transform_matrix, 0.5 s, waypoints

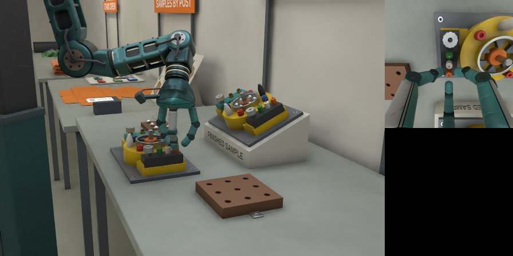R 163 -316 82, 0 0 -100, 93 36 0, 26, tips 0 -21 153, 19 11 152, -18 10 152. Base. Camera -704 -847 400, 84 47 -27, 49 -87 0
matrix: -0.355 0.935 -0.004 0.163 0.935 0.355 0.004 -0.316 0.005 -0.002 -1.000 0.082; gripper: 0.026; thumb: 0.000 -0.021 0.153; index: 0.019 0.011 0.152; middle: -0.018 0.010 0.152
base: 0.000 0.000 0.000

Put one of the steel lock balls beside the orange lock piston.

matrix: -0.355 0.935 -0.004 0.163 0.935 0.355 0.005 -0.316 0.006 -0.002 -1.000 0.095; gripper: 0.027; thumb: 0.000 -0.022 0.153; index: 0.019 0.011 0.153; middle: -0.019 0.011 0.152
